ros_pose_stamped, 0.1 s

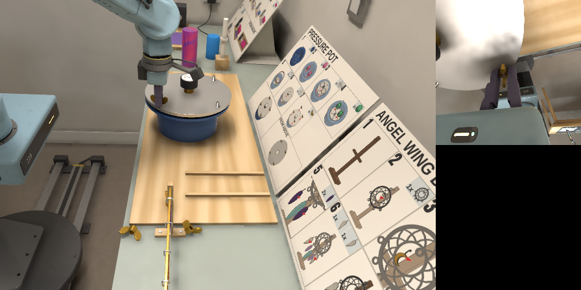R 512 -24 134, 0 0 -100, -4 -100 0, 14. Base. Camera 565 -737 549, 11 79 -60, 99 -8 8
pose: {position: {x: 0.5122, y: -0.0239, z: 0.1336}, orientation: {x: -1.000, y: 0.022, z: 0.001, w: 0.000}}
gripper: {position: 0.0140}
base: {forward: 0.0000, left: 0.0000, turn_left: 0.000}

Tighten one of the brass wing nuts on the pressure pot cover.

pose: {position: {x: 0.5122, y: -0.0239, z: 0.1336}, orientation: {x: -0.995, y: 0.104, z: 0.001, w: 0.000}}
gripper: {position: 0.0000}
base: {forward: 0.0000, left: 0.0001, turn_left: 0.000}
